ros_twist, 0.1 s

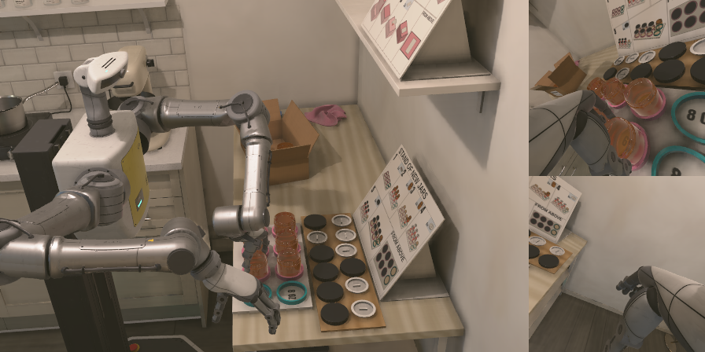R 447 -516 252, 0 0 -100, 99 -17 0, 104, tips 9 -10 133, 25 112 135, 6 113 135, -11 113 131. L 450 -94 62, -6 1 -100, -50 -87 2, 46, tips 12 -9 134, 17 -93 135, 7 -49 68, -11 -46 60. Base. Camera 539 -1391 1101, -3 86 -50, 100 1 -5

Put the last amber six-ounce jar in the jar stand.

right_twist: {linear: {x: 0.000, y: 0.000, z: 0.000}, angular: {x: 0.00, y: 0.00, z: 0.00}}
right_gripper: {position: 0.104}
right_thumb: {thumb_x: 0.000, thumb_y: 0.000, thumb_z: 0.000}
right_index: {index_x: 0.000, index_y: 0.000, index_z: 0.000}
right_middle: {middle_x: 0.000, middle_y: 0.000, middle_z: 0.000}
right_ring: {ring_x: 0.000, ring_y: 0.000, ring_z: 0.000}
left_twist: {linear: {x: 0.000, y: 0.000, z: 0.000}, angular: {x: 0.00, y: 0.00, z: 0.00}}
left_gripper: {position: 0.054}
left_thumb: {thumb_x: 0.000, thumb_y: 0.000, thumb_z: 0.000}
left_index: {index_x: 0.000, index_y: -0.017, index_z: 0.000}
left_middle: {middle_x: 0.000, middle_y: 0.010, middle_z: 0.030}
left_ring: {ring_x: 0.000, ring_y: 0.010, ring_z: 0.030}
cmd_vel: {linear: {x: 0.000, y: 0.000}, angular: {z: 0.00}}
